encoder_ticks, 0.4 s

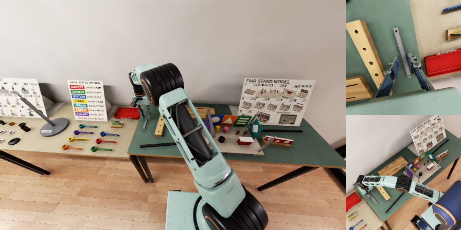R joints -39 51 -7 67 6 63 32, 541 361 45, 0 0 -100, 1 100 0, 30. Torso joints 280. Base. Camera 1 140 618, 70 4 -72, 6 -100 0
1605,2625,1969,2811,2118,2760,2414,30,280,0,0,2048

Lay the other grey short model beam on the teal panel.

1605,2640,1971,2820,2119,2736,2413,30,280,0,0,2048
